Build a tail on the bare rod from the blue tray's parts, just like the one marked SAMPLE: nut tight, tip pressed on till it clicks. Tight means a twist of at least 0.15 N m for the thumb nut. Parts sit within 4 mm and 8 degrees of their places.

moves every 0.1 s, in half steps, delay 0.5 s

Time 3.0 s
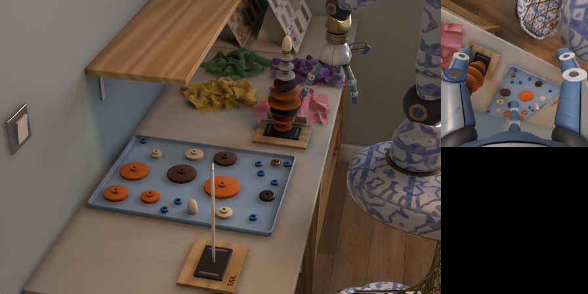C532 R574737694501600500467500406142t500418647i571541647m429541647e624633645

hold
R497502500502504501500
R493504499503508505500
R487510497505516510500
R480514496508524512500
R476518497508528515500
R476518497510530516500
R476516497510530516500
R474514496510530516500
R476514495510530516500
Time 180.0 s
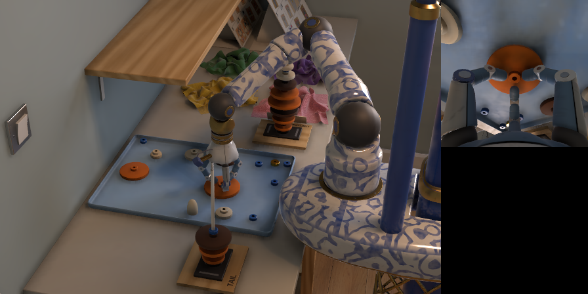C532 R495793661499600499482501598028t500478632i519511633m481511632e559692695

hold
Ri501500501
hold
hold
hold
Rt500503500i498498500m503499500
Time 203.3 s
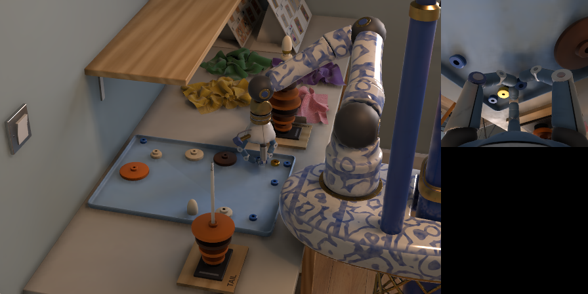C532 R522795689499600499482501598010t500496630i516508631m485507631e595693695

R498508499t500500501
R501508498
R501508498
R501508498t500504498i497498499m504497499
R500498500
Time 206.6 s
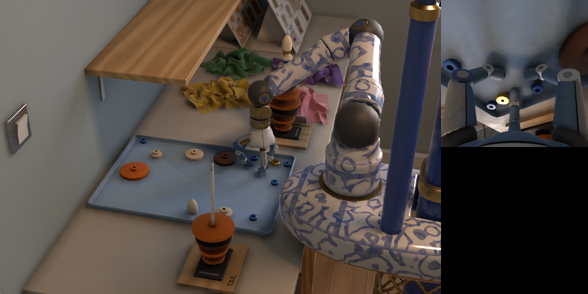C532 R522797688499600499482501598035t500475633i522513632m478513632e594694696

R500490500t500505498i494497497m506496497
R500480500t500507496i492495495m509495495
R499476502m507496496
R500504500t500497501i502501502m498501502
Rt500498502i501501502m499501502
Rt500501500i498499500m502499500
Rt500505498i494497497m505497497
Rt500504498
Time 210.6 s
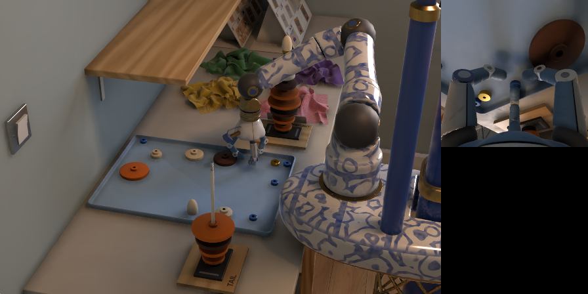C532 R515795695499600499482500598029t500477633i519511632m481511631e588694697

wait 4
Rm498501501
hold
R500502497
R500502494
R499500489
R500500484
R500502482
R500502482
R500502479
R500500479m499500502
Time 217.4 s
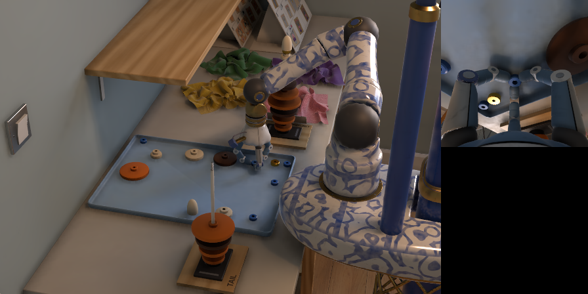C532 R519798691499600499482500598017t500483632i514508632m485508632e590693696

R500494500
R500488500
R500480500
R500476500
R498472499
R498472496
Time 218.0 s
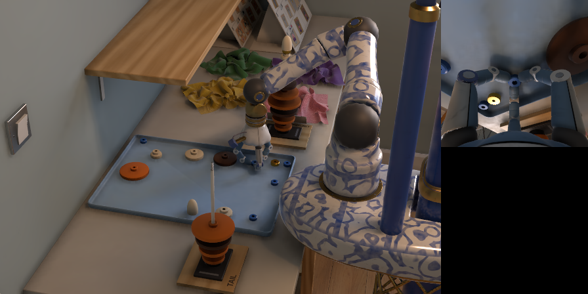C532 R519797691499600499482500598017t500484631i514508632m486508632e590693696

R498480496
hold
hold
hold
R496488489t500505497i490496494m509495494e501498498
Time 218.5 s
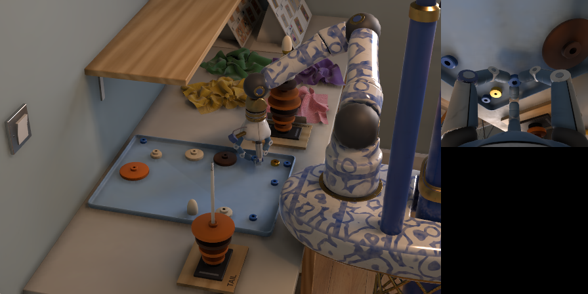C532 R519792691499600499482500598017t500484631i514508632m486508632e591689695

R493472478t500506497m510495494e500488494
R487454460e496472489
R485444447e489462485
R483440440e485458484
R480440438e482462484
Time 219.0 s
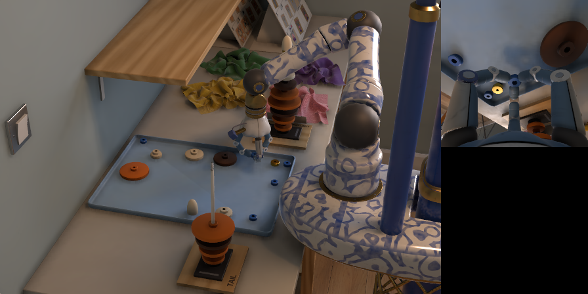C532 R519790691499600499482500598017t500484631i514508632m486508632e591687694

R482442436e483464483
R484442433e482464481
R481442430e476464482
R477444429e472466481
R477444432e472470481
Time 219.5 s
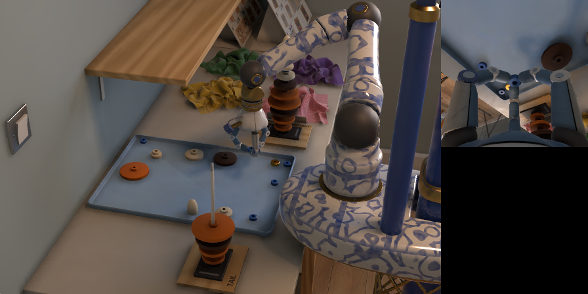C532 R515777678499600500482500598016t500484631i514508632m486508632e589680691

R480444432e472470481
R480446432e470470479
R480448429e466472478
R477448429e463474478
R476450434e462474477
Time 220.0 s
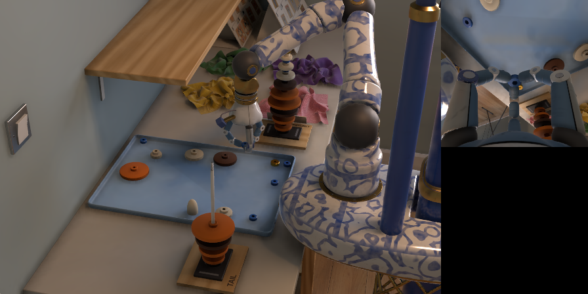C532 R510762661499600500482500598016t500484631i514508632m486507632e584670685

R477450435e464476474
R479448433e467476471
R480448432e467476468
R480450432i490495493m511496493e465474467
R481450433e467476465
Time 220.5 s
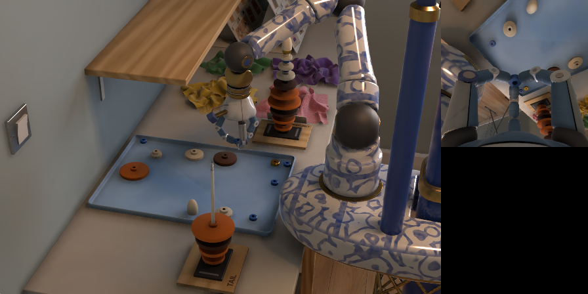C532 R505747642499600500482500598016t500484631i514508632m486507632e575662679

R481450433e466476463
R481452433e468478461
R481450433e468478458
R480448432e470478455
R480446432e468478451
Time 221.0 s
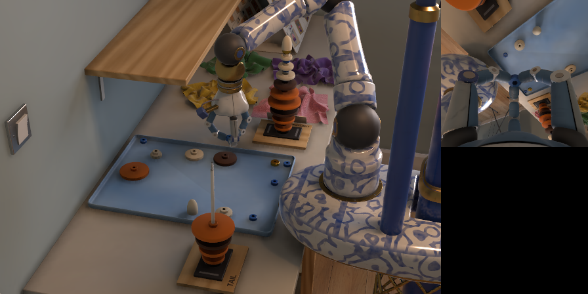C532 R499734625499600500482500598016t500484631i514508632m486508632e566655671

R481454428e468480448
R485464423e468482445
R489474419e471484442
R492480416e471488442
R491494423e468494448
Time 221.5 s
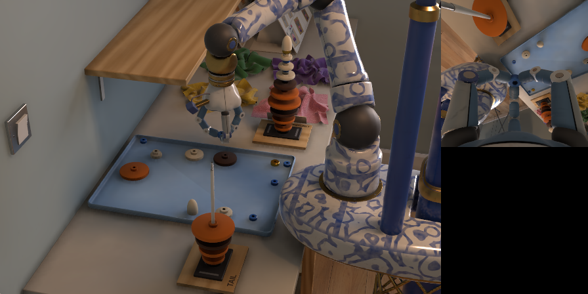C532 R495721607499600500482500598016t500484631i514508632m486508632e557648660

R490506435e468498458
R492520461e477502477
R495528485e487504494
R498520499e495504503
hold
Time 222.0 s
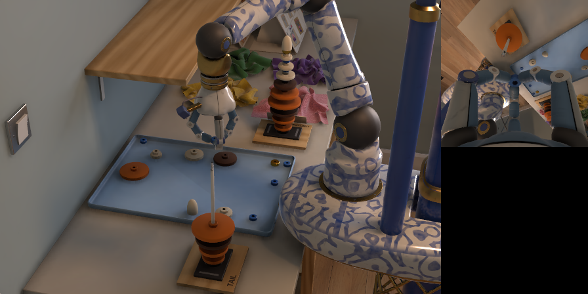C532 R491713586499600500482500598016t500484631i514508632m486508632e549644644

hold
R497504500
R496506499
R498506499
R501504498
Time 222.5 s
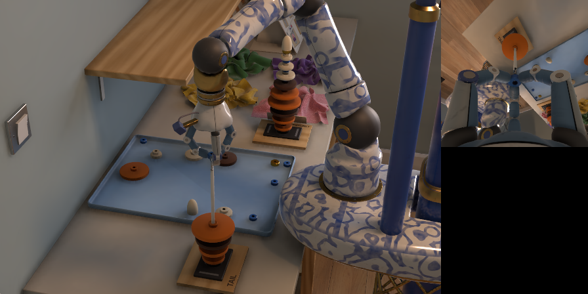C532 R490717579499600500482500598016t500484631i514508632m486508632e543644639

hold
R500502500
hold
hold
Ri490494494m510495494
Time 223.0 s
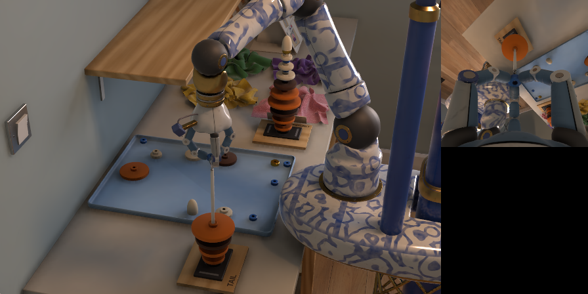C532 R489719579499600499482500598016t500484631i514508632m486508632e543644639

R502498501
R503500503
hold
R502504501
R499506502
R499506502
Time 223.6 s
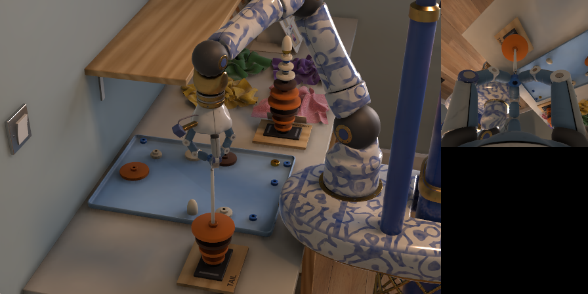C532 R489719579499600499482500598016t500484631i514508632m486508632e543644639

R500508500
R501510498
R500512500
R500512500
R500512500
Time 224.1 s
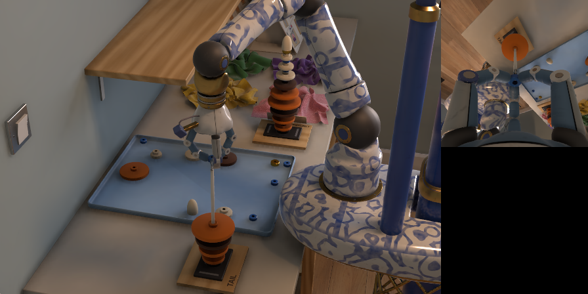C532 R490720579499600499482500598016t500484631i514508632m486508632e543644639

R500510500
R500510500
R500512500
R500512500
R500512500
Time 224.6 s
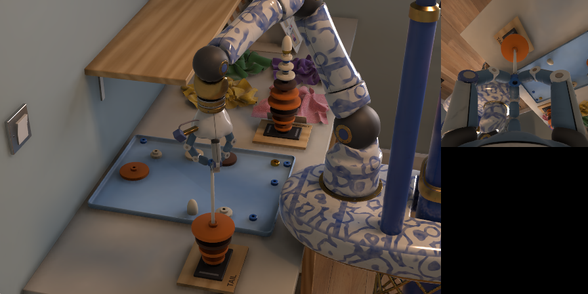C532 R490723579499600499482500598016t500484631i514508632m486508632e542645639

R500512500
R500512500
R500510500
R502510501
R502512501
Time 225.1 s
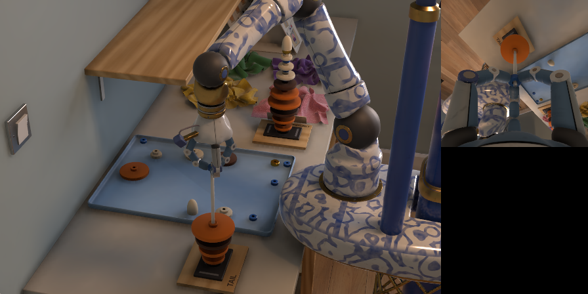C532 R490726579499600499482500598016t500484631i514508632m486508632e542645639

R500512500
R500512500
R500512500
R500512500
R500510500
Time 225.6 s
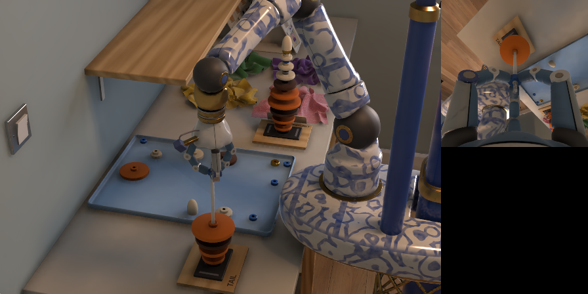C532 R490729579499600499482500598016t500484631i514508632m486508632e541645639

R500510500
R500512500
R500512500
R502512501
R502512501
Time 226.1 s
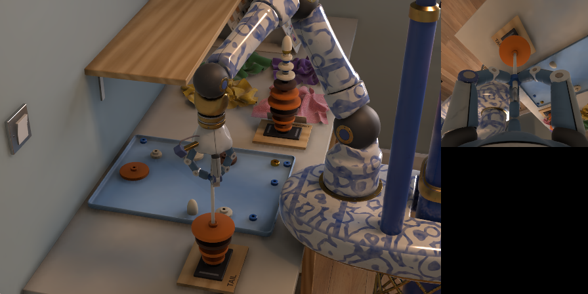C532 R490732579499600499482500598016t500484631i514508632m486508632e540646638

R500510500
R500510500
R500510500
R500508500
hold
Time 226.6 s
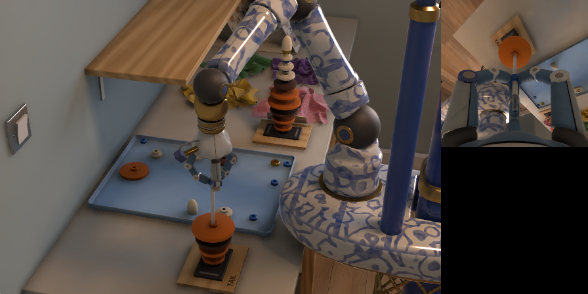C532 R490735579499600499482500598016t500484631i514508632m486508632e539646638

hold
hold
Rt500503498i495497497m505497497
Rt500500501i499500500m501500500
Rt500499500i501500500m499500500
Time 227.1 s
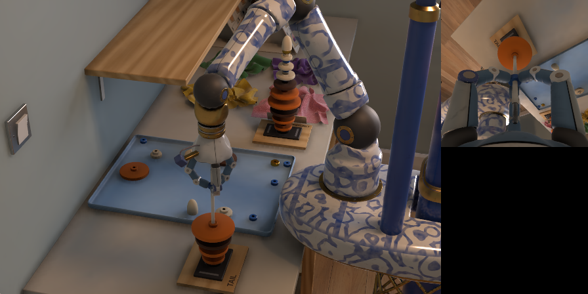C532 R490738579499600499482500598016t500484632i514508632m486507632e538647638

Rt500498500i501501500m499501500
Rt500498499i502501499m498501499
Rt500497499i502501499m498502499
Rt500497500i503502500m497502500
Rm497502500
Rt500498501
Ri501501500m499501500
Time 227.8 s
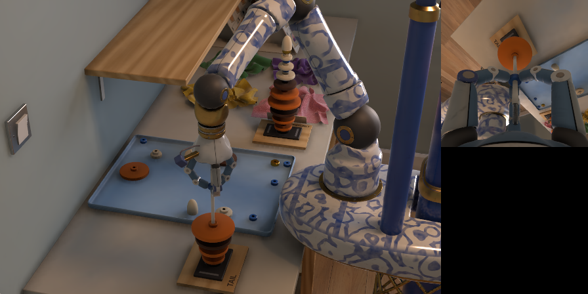C532 R490738579499600499482500598020t500482632i516508633m485508633e538647638

hold
hold
R500484500
R499464502
R499440502e521490500
